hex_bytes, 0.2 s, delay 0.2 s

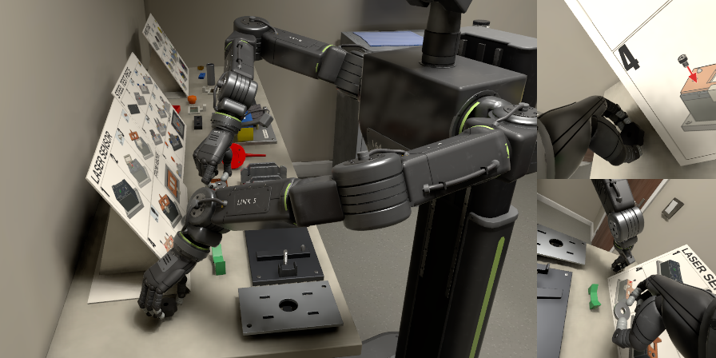R -106 497 914, 0 100 0, -53 0 -85, 12, tips 14 22 91, 14 56 92, 5 37 56, -8 35 50, -18 34 45. L -187 619 692, 0 100 0, 89 0 46, 33, tips 13 -16 104, 18 -62 105, 3 -61 105, -10 -55 102, -24 -57 92. Base. Camera 644, 0 47 88, 100 0 0

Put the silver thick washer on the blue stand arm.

800800800800800800FFF8008008008008008008008008008008008008008008007AC8776FF800800800C5F800800800800800800800800800800800800800800800800800800
